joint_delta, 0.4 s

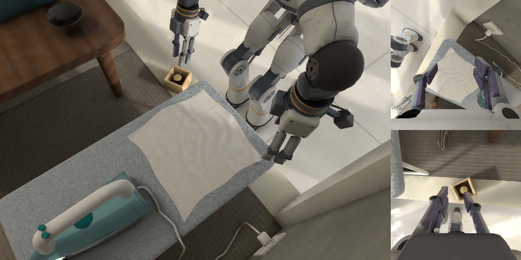R joints 125 32 61 127 -118 -64 100, 371 -89 189, 23 8 -97, 5 -100 -7, 34. L joints 160 -21 -54 103 56 -68 -116, 427 344 368, 1 -2 -100, 81 59 0, 78. Torso joints 313. Camera 725 422 879, -30 -34 -89, -80 60 4

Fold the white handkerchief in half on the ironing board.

R534467559476617454577500 L506520546525501558318492 T499
